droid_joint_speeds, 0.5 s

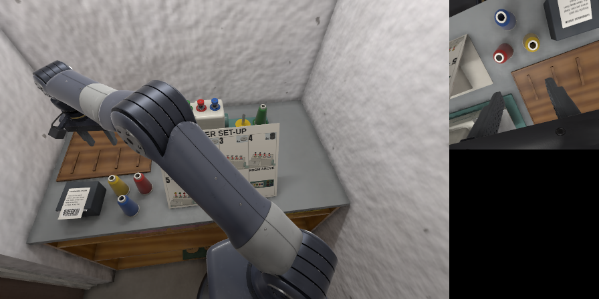R joints -48 59 38 0 84 52, 479 466 281, 0 -1 -100, 7 100 -1, 59. Torso joints 591. Base. Head -7 54. Camera 14 146 817, 58 -8 -81, -13 -99 0

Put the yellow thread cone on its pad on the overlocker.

[-0.14, 0.21, 0.17, 0.00, -0.38, 0.13, 0.47, 0.000, 0.000, 0.000, 0.000, 0.00, 0.00]
